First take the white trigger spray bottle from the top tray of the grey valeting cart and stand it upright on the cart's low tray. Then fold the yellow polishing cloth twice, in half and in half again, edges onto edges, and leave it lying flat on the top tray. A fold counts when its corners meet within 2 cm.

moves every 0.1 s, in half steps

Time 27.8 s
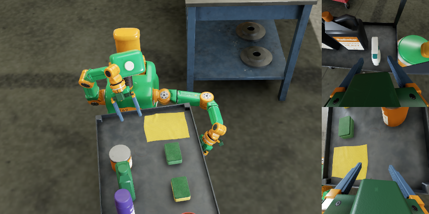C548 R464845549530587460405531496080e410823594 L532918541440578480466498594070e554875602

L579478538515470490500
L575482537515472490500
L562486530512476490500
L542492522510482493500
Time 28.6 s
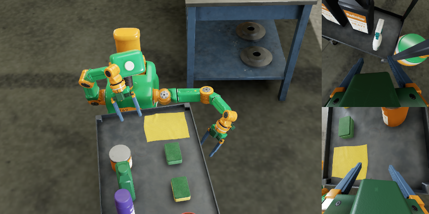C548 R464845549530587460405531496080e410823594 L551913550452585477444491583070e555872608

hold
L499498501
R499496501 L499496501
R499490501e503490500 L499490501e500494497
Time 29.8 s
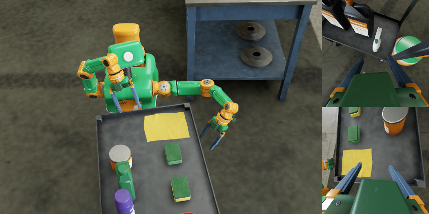C548 R464829549530587460405531496080e411810594 L551897550452585477444491583070e555858607

R499456501e506460500 L499456501e500460497
R499458501e503460500 L499458501e500460497
R497460503e500460500 L499458501e500460500
R497460503e501460499 L499458501e500460500
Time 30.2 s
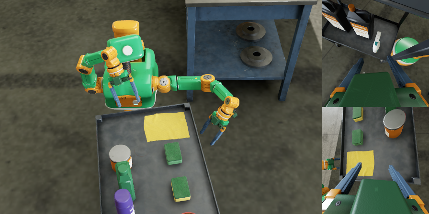C548 R464820549530587460405531496080e412801594 L551888550452585477444491583070e555849607

R499458501e504460498 L497458503e500460497
R499456501e506460500 L499456501e500460497
R499460501e503458500 L497460500e500460497
R497460503e501458499 L496458502e500460500
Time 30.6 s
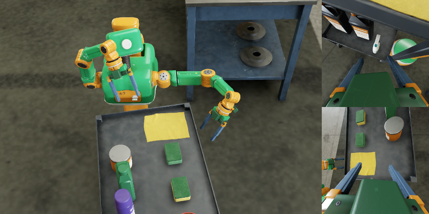C548 R464811549530587460405531496080e412792594 L551879550452585477444491583070e555840607

R497460503e500458500 L497458503e500458500
R496460502e500458500 L499460501e500458500
R497456500e504460498 L499458501e500460497
R499456501e504460498 L499456501e500460497
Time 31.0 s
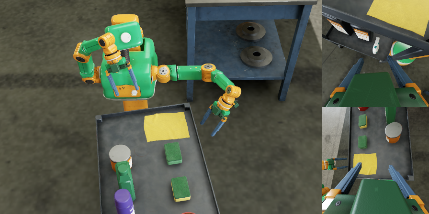C548 R464801549530587460405531496080e412783594 L551870550452585477444491583070e555831607

R499460504e500458500 L499458501e500458500
R497462503e499458501 L497460503e500458500
R497458503e504460498 L497456503e500460497
R497460503e501460499 L499460501e500460497
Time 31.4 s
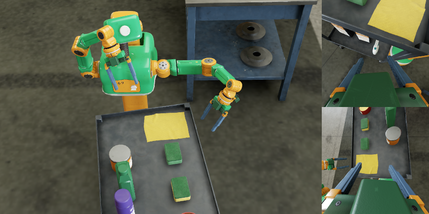C548 R464793549530587460405531496080e412774594 L551861550452585477444491583070e555822607

R499458501e503460500 L499458501e500460497
R499458501e503458500 L499456501e500458497
R497458503e503458500 L499456501e500458497
R497458503e503458500 L497458503e500458497
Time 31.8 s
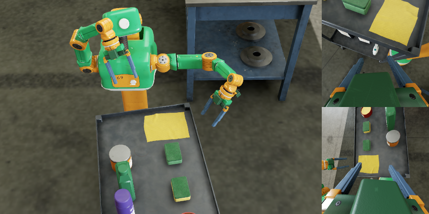C548 R464784549530587460405531496080e412765594 L551852550452585477444491583070e555813607

R497460503e501458499 L497460503e500460500
R497460503e501458499 L497458503e501460499
R497456500e504460498 L497456500e500458497
R499458501e503458500 L497458500e500458497
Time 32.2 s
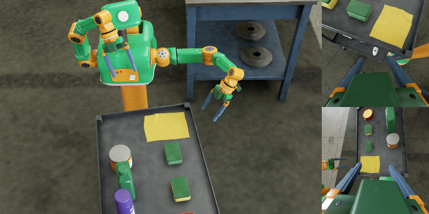C548 R464776549530587460405531496080e412756594 L551844550452585477444491583070e555804607

R497458503e503458500 L497456503e500458497
R497458503e503458500 L497456503e500458497
R497458503e503458500 L497458503e500458497
R497458503e503458500 L499458501e500458497
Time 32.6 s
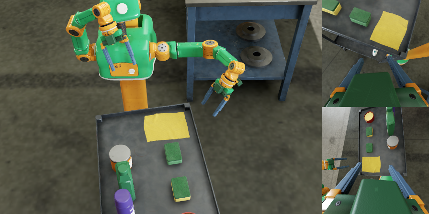C548 R464766549530587460405531496080e412746594 L551835550452585477445491583070e555795607

R497458503e503460500 L499456501e500460497
R497460503e504460498 L497458503e500460497
R497462503e501460499 L497460503e500460500
R497462503e501460499 L497462503e500460500
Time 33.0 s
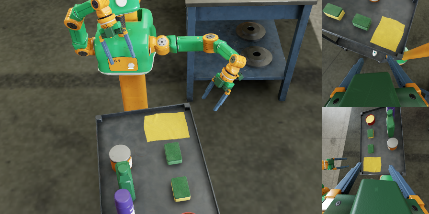C548 R464757549530587460405531496080e412738594 L551825550452585477444491583070e555786607

R497460503e501460499 L499460501e500462497
R497460503e501460499 L499460501e500460497
R499464501e499458499 L497462503e500460500
R497470503e492456500 L497468503e500458503
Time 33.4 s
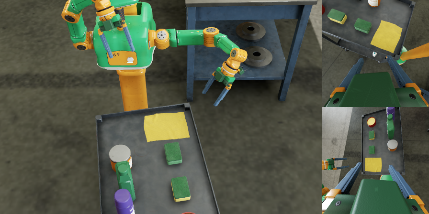C548 R464749549530587460405531496080e411729594 L551817550452585477444491583070e555777607

R497476503e494466500 L497474503e500468500
R497482503e503480500 L497482503e500480497
R496490502e506492500 L497488500e500490497
Re504498498
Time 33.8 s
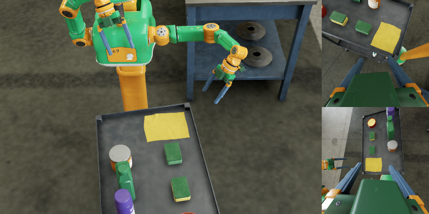C548 R464746549530587460405531496080e410723594 L551813550452585477444491583070e555772607

R497498503
L497498503
hold
hold
R497498503 L497496503
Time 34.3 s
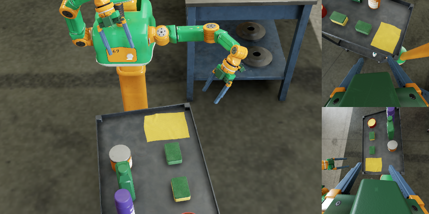C548 R464745549530587460405531496080e410724594 L551813550452585477444491583070e555772607

R497490503e503490500 L497490503e500492497
R497476503e503476500 L497476503e500478497
R497462503e504464498 L497462503e500466497
R497452503e510460498 L497450503e501460496
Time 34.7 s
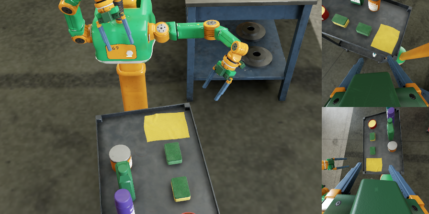C548 R464739549530587460405531496080e410719594 L551807550452585477444491583070e555767607

R497448503e513458498 L497446503e500458494
R497452503e510458498 L497450503e500458494
R497458503e504458498 L497456500e500458497
R497458503e504460498 L496458502e500460497
